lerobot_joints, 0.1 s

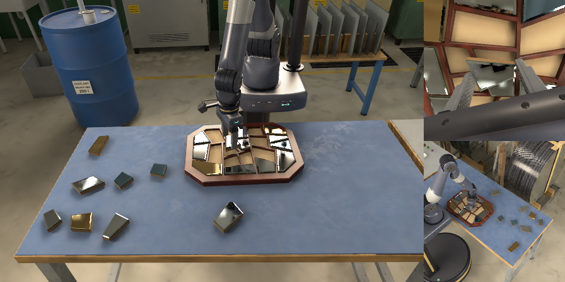R joints 23 37 113 1 30 -137, 370 -131 64, 0 0 -100, -92 -39 0, 64. Torso joints 530. Base. Camera 1195 -135 722, -78 -5 -63, -3 100 -5
{"j1.pos": 23.2, "j2.pos": 37.0, "j3.pos": 113.3, "j4.pos": 0.6, "j5.pos": 29.7, "j6.pos": -136.7, "grip.pos": 58, "t1.pos": 530.0, "forward.pos": 0.0, "left.pos": 0.0, "turn_left.pos": 0.0}

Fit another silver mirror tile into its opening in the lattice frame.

{"j1.pos": 24.0, "j2.pos": 38.1, "j3.pos": 113.5, "j4.pos": 0.0, "j5.pos": 28.2, "j6.pos": -137.9, "grip.pos": 51, "t1.pos": 530.0, "forward.pos": 0.1, "left.pos": 0.2, "turn_left.pos": 0.0}
